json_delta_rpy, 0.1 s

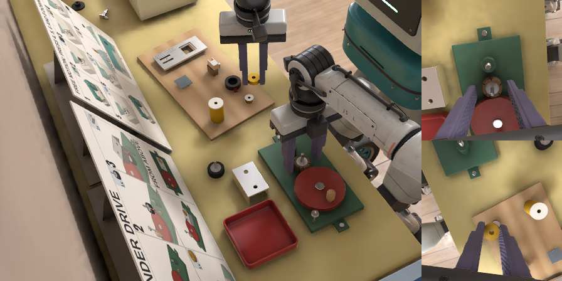R 379 -90 99, 0 0 -100, 87 -49 0, 25. L 383 113 41, 0 0 -100, -100 4 0, 53. Base. Camera 776 627 931, -22 -58 -79, -89 45 -8

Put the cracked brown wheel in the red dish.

{"right": {"grip": 0.00}, "left": {"position": {"x": -0.1, "y": 0.6, "z": -2.0}}}
